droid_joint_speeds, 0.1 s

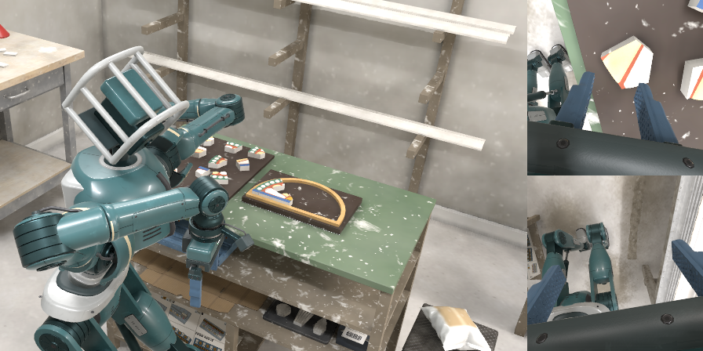R joints -9 128 37 119 -46 90 -135, 321 -265 1137, 0 0 -100, 0 -100 0, 110. L joints 107 62 85 120 88 78 -38, -123 521 898, 0 0 -100, 58 81 0, 43. Torso joints 358. Base. Camera 577 -1218 1965, -14 86 -50, 97 21 8

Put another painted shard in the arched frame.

[-0.01, 0.00, 0.00, -0.01, 0.00, 0.00, -0.01, 0.00, 0.00, -0.01, 0.00, 0.01, 0.00, 0.00, 0.00, 0.61, 0.000, -0.050, 0.157, 0.01]
